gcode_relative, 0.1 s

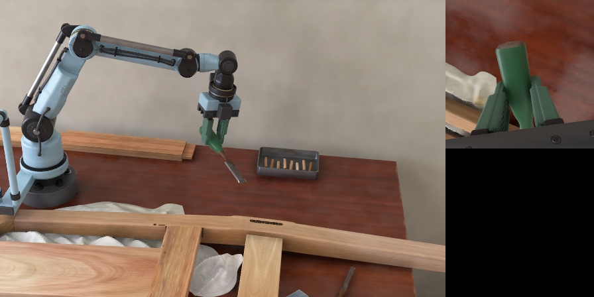R 431 75 959, -15 -6 -99, 86 49 -16, 30. Camera 628 -1559 1947, -9 85 -53, 99 12 2

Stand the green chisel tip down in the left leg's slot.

G91 G1 X2.9 Y-3.9 Z4.7 A-1.3 B0.0 C3.4 S0.0
